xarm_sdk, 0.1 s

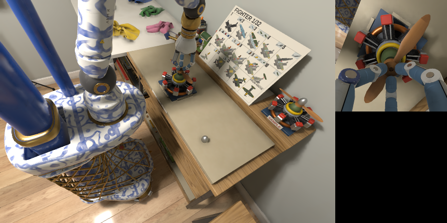R 423 40 995, 0 0 -100, 100 3 0, 15, tips 0 -16 147, 14 8 147, -13 7 146. Base. Camera 36 -443 1451, 36 49 -80, 88 -47 10
arm.set_servo_cartesian([422.8, 40.4, 995.0, 179.8, 0.0, 92.0])
arm.set_gripper_position(88)
arm.move_thumb(0.0, -15.7, 146.8)
arm.move_index(13.7, 7.8, 146.6)
arm.move_middle(-12.6, 7.3, 146.5)
base.move(0.0, 0.0, 0.0)

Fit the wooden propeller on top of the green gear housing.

arm.set_servo_cartesian([422.8, 40.5, 987.8, 179.9, 0.0, 92.0])
arm.set_gripper_position(48)
arm.move_thumb(0.0, -13.7, 146.8)
arm.move_index(11.7, 6.8, 146.6)
arm.move_middle(-11.6, 7.3, 146.5)
base.move(-0.1, 0.0, 0.0)
